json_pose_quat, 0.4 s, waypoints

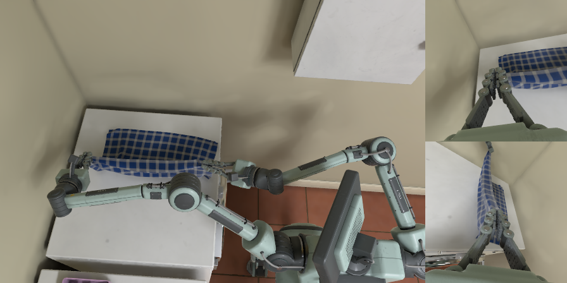R 342 441 1017, 35 84 -42, 91 -19 37, 2. L 339 846 1020, 82 6 -57, 7 -100 0, 2. Camera -124 434 2070, 47 0 -88, 6 -100 3
{"right": {"position": [0.342, 0.441, 1.017], "rotation": [0.198, -0.587, -0.607, -0.499], "gripper": 0.002}, "left": {"position": [0.339, 0.846, 1.020], "rotation": [0.015, -0.884, -0.032, -0.466], "gripper": 0.002}}

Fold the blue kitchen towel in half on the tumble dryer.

{"right": {"position": [0.372, 0.438, 1.006], "rotation": [0.205, -0.630, -0.572, -0.484], "gripper": 0.000}, "left": {"position": [0.379, 0.843, 1.009], "rotation": [0.009, -0.888, -0.024, -0.459], "gripper": 0.001}}
